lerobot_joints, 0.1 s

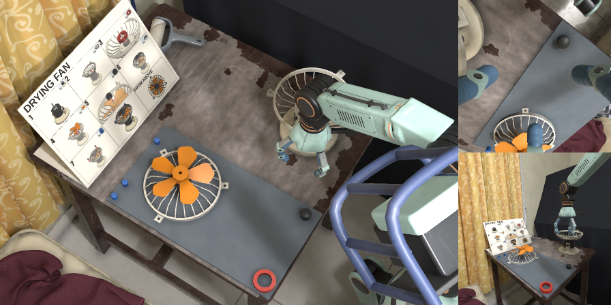R joints 5 -4 116 3 57 -109, 359 -22 208, 1 3 -100, -21 98 3, 80, tips 0 -48 147, 42 24 147, -41 24 146. Torso joints 155. Base. Camera -31 670 1664, 32 -35 -88, -76 -65 -2
{"j1.pos": 4.8, "j2.pos": -3.7, "j3.pos": 115.8, "j4.pos": 3.0, "j5.pos": 56.5, "j6.pos": -108.7, "grip.pos": 56, "thumb_x.pos": 0.0, "thumb_y.pos": -48.1, "thumb_z.pos": 146.6, "index_x.pos": 41.7, "index_y.pos": 24.1, "index_z.pos": 146.5, "middle_x.pos": -41.0, "middle_y.pos": 24.1, "middle_z.pos": 146.2, "t1.pos": 155.0, "forward.pos": 0.0, "left.pos": 0.0, "turn_left.pos": 0.0}

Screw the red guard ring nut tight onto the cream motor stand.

{"j1.pos": -3.6, "j2.pos": -4.9, "j3.pos": 119.7, "j4.pos": 1.1, "j5.pos": 53.6, "j6.pos": -102.9, "grip.pos": 56, "thumb_x.pos": 0.0, "thumb_y.pos": -48.3, "thumb_z.pos": 146.6, "index_x.pos": 41.9, "index_y.pos": 24.3, "index_z.pos": 146.5, "middle_x.pos": -41.3, "middle_y.pos": 24.3, "middle_z.pos": 146.2, "t1.pos": 155.0, "forward.pos": -0.1, "left.pos": -0.1, "turn_left.pos": 0.0}
